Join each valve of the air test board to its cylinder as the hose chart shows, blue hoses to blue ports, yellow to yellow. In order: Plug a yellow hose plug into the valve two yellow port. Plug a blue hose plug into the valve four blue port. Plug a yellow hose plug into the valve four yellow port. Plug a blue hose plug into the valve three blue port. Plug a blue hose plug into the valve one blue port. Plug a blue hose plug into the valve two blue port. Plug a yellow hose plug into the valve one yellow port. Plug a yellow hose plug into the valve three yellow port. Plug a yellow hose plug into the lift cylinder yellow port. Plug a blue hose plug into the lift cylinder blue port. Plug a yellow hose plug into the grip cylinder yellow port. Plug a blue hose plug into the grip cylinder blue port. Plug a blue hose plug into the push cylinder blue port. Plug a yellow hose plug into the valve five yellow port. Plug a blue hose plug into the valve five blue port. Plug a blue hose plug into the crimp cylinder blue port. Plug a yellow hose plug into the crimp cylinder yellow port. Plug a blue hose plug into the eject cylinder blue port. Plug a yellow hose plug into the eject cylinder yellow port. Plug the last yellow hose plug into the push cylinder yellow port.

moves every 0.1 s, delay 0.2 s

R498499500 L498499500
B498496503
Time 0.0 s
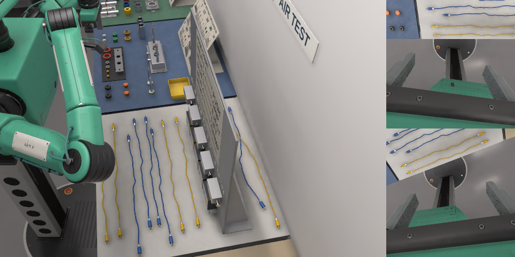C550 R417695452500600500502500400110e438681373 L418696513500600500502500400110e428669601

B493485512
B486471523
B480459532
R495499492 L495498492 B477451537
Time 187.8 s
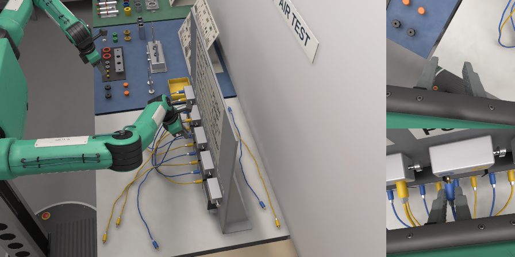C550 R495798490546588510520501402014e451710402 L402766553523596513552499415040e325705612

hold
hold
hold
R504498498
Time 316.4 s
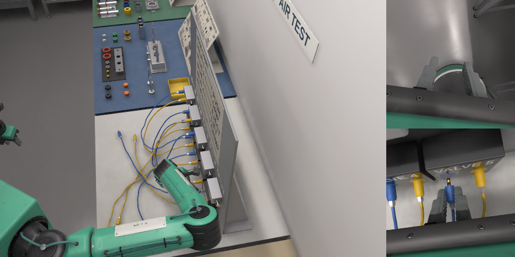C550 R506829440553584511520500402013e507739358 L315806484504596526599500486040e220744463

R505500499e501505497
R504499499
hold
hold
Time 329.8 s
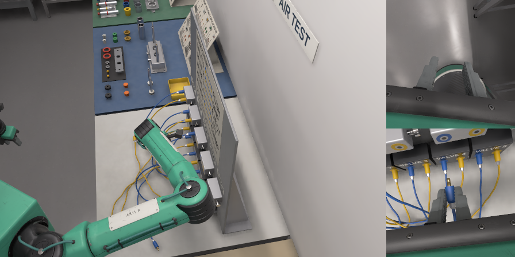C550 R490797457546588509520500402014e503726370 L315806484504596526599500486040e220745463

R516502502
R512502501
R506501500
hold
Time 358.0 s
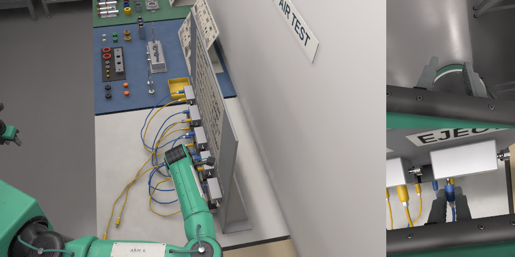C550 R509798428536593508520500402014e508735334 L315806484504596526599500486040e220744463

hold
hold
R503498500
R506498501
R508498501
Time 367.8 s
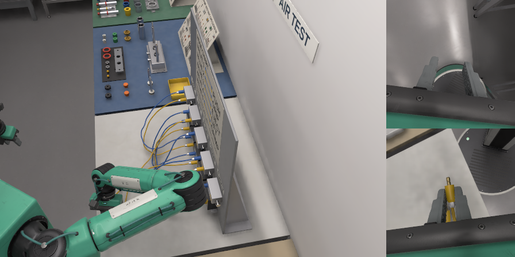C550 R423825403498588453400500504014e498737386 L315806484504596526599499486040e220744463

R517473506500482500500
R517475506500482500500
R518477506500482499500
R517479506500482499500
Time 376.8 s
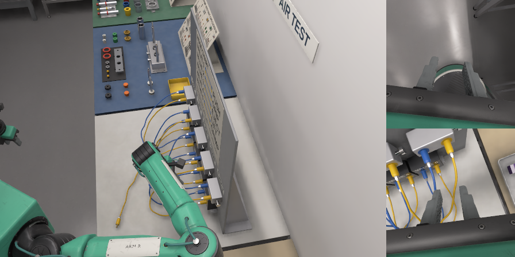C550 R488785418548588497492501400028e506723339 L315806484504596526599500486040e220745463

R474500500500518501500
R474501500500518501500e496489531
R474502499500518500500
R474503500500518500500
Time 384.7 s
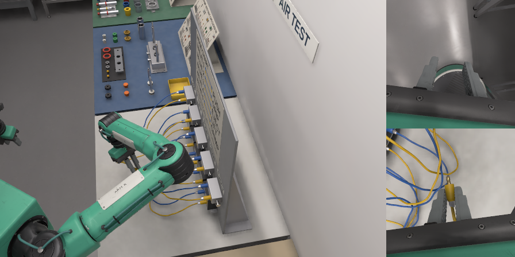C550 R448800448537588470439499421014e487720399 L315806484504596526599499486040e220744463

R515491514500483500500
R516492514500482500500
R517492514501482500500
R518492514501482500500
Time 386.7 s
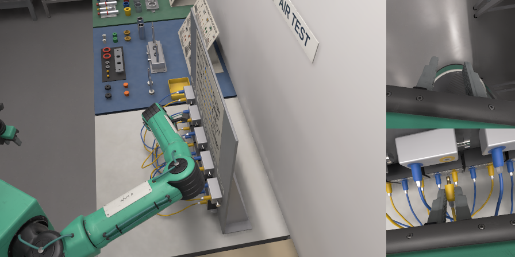C550 R493798478547588509519500402014e495724388 L315806484504596526599499486040e220744463

hold
hold
hold
hold
R503500497500499501500
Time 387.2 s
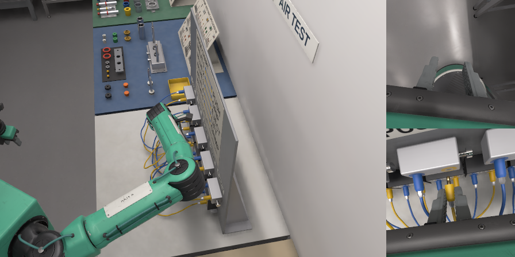C550 R495798479547588509519500402014e495724387 L315806484504596526599499486040e220744463

R505500495
R506499496
R506499498
R506499500
R506500500
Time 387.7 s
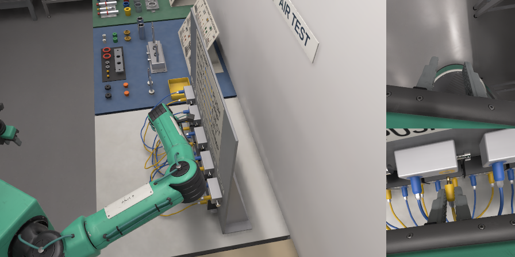C550 R497798478546588509520500402014e496724386 L315806484504596526599500486040e220744463

R506500499
R506500499
hold
hold
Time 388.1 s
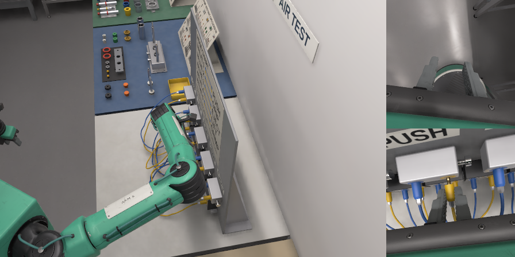C550 R499798478546588509520500402014e496725386 L314806484504596526599499486040e220744463

R503500498
R502500498
R502500498
R504500498
R507500498
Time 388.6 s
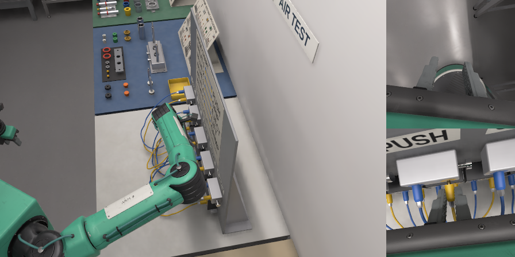C550 R500798478546588509520500402014e496725386 L315806484504596526599499486040e220744463

R509500499
R511500499
R511500499
R511500500
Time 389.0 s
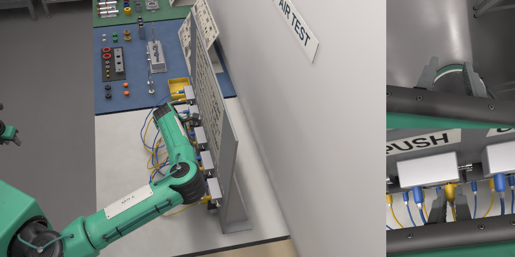C550 R501798479545589509520500402014e496725385 L314806484504596526599499486040e220744463

hold
hold
R506500499e498496501
R503500498
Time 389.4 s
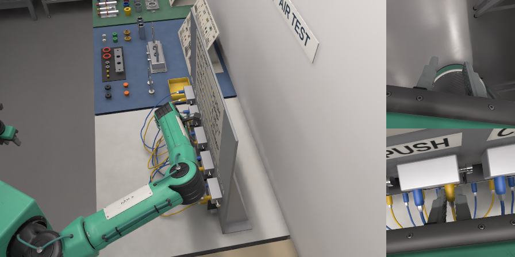C550 R501798479544589509520500402014e496725386 L314806484504596526599499486040e220744463

R501500498
R499500497
R499500497
R499500497
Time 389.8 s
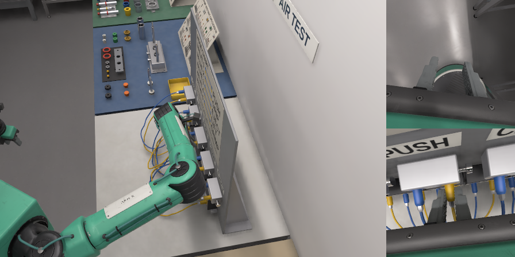C550 R501798479546588509520500402014e496724386 L315806484504596526599500486040e220745463

hold
hold
R499500497500500500514
hold
hold
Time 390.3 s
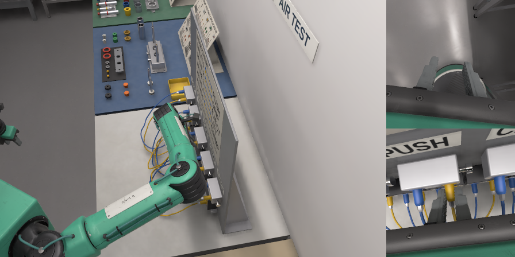C550 R501798479546588510520500402019e496724385 L315806484504596526599499486040e220745463

hold
R497495499
R493489498
R488480497
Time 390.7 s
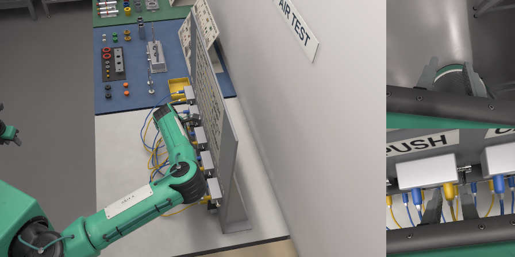C550 R501798478546588510520500402028e496724385 L315806484504596526599499486040e220745463

R483473496
R477468495
R472465494500500501500
R468464494500500502505
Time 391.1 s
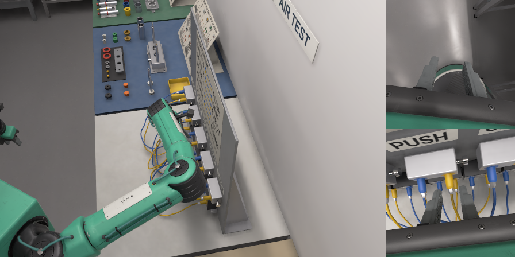C550 R494788477546588510520500402028e495719384 L315806484504596526599500486040e220745463

R465464495499500503500
R464466496499501504512
R462469496499500504500
R460469494499500505506e489482507
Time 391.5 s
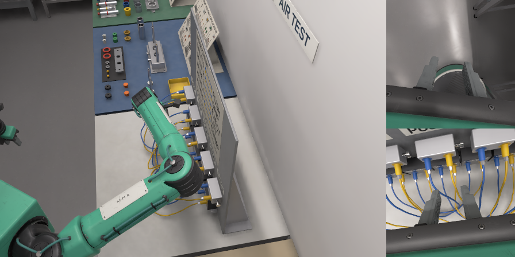C550 R480774475543590509520500402040e492712385 L315806484504596526599499486040e220745463

R460470493499500505500
R460470493499500505507
R460472494499500505500
R460473493499500505506
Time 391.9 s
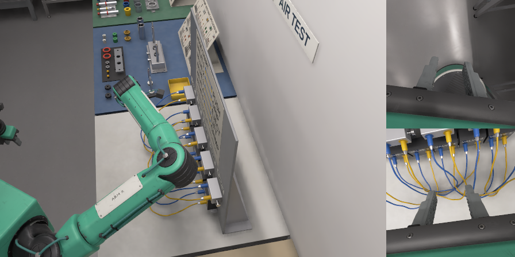C550 R463761473537593508520500402053e488704387 L315806484504596526599499486040e220744463

R461473491499500505500
R459474490499500505507
R457475492499500505500e484485510
R456477494499500505504
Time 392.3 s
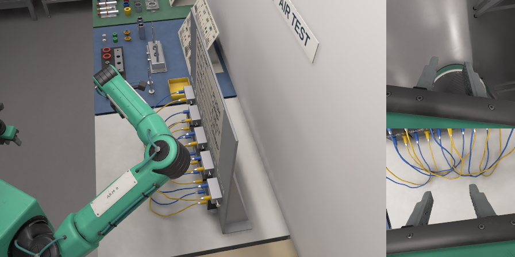C550 R446750470531595507520500402066e483699389 L315806484504596526599499486040e220744463

R458479494499500504500
R463482494499500503500
R470486494500500502500
R477490495500500502500
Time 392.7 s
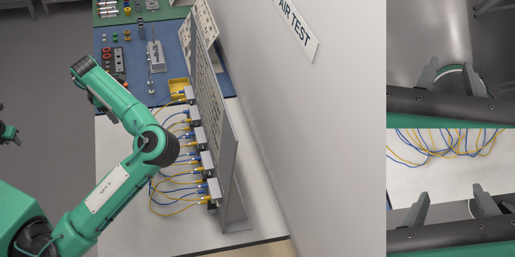C550 R429741467525597505520500402070e476693394 L315806484504596526599499486040e220744463

R484492495
R490495496
hold
hold
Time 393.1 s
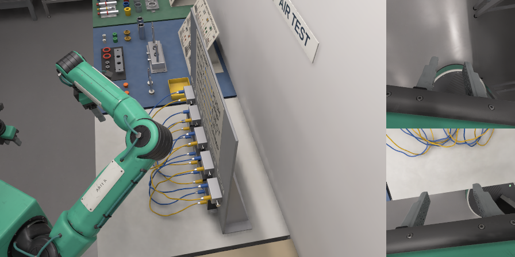C550 R421738466524597505520500402070e472691396 L315806484504596526599499486040e220744463

R501499498
hold
hold
hold
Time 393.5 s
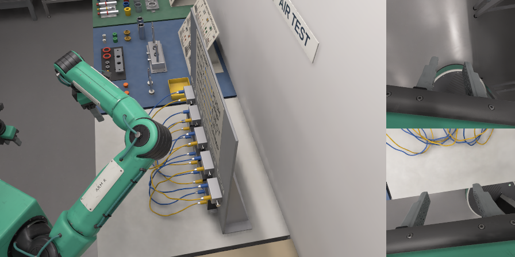C550 R421738466524597505520500402070e472691396 L315806484504596526599499486040e220744463

hold
hold
hold
hold
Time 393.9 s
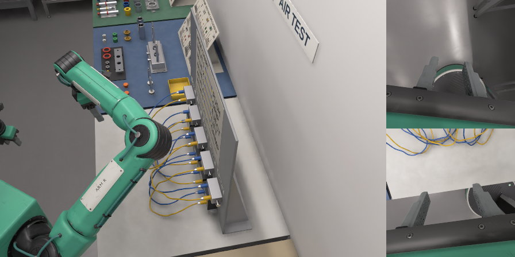C550 R421738466524597505520500402070e472691396 L315806484504596526599499486040e220744463

done
